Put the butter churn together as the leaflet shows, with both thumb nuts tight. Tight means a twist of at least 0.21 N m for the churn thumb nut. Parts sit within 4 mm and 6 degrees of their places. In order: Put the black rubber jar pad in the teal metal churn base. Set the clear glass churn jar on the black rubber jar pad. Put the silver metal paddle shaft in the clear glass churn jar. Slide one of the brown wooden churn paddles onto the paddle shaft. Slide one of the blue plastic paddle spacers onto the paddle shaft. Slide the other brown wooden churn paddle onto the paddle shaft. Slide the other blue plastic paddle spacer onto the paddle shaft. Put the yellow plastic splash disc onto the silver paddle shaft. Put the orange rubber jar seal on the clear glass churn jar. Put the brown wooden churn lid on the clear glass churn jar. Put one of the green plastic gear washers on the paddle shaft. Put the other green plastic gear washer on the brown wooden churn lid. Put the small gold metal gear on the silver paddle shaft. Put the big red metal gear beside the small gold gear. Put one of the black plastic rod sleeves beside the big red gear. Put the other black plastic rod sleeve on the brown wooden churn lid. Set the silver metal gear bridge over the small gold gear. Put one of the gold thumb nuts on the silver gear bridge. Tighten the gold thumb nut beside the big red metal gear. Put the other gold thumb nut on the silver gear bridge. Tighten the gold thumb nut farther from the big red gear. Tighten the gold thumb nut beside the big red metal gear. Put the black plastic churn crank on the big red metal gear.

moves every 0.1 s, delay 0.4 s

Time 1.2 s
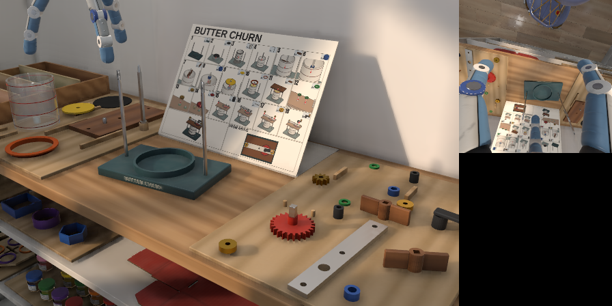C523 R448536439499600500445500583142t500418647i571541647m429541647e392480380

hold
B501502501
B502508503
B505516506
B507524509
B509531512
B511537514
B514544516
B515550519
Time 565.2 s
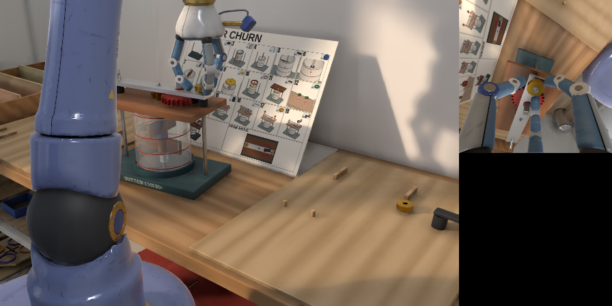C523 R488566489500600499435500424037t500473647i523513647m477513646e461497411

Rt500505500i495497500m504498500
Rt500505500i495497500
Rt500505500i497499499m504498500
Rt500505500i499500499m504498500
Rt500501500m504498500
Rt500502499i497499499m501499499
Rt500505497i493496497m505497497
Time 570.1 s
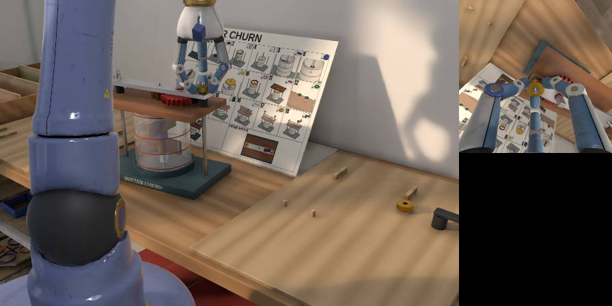C523 R488566488499600500413500549024t500480647i518510646m482509646e458498412

R499499499500510500500
R500499499500515500500
R500499500500519500500t500509496i491494495m508496496
R500499500500524500500i490493495m509495496
R499499500500526500500t500509496
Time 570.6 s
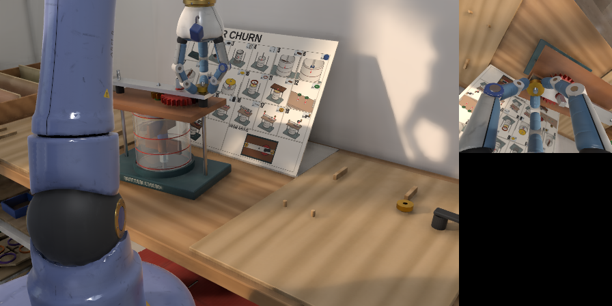C523 R488566488500600500416500554024t500480647i518510646m483509646e458498412

R499499500500524500500
R499499500500521500500
R499499500500517500500
R499499500500512501500
R499499500500507501500
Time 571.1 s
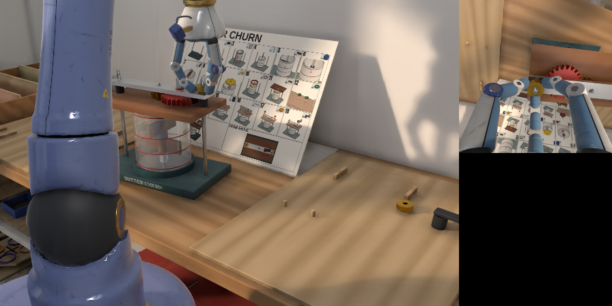C523 R488566487500600500444500583023t500480646i518509646m483509646e457498412

hold
hold
R499499500500504500500
R499499500500509500500
R499499500500514500500
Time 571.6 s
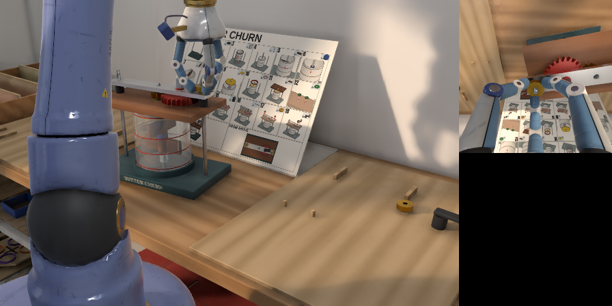C523 R488566487499600500465500594023t500480646i518509646m483509646e457498412

R499499500500519500500
R499499500500523500500
R499499500500526500500
R499499500500525500500
R499499500500521500500
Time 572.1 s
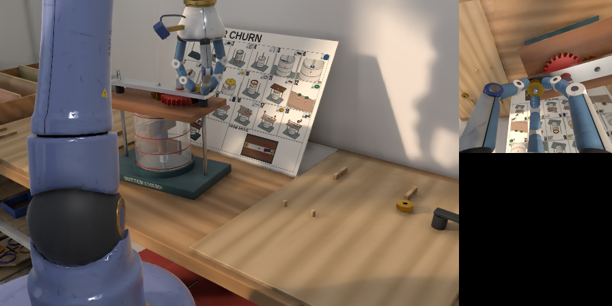C523 R488566487499600500478500598023t500480646i518509646m483509646e457498413

R499499500500517500500
R499499500500512500500
R499499500500506500500
hold
hold
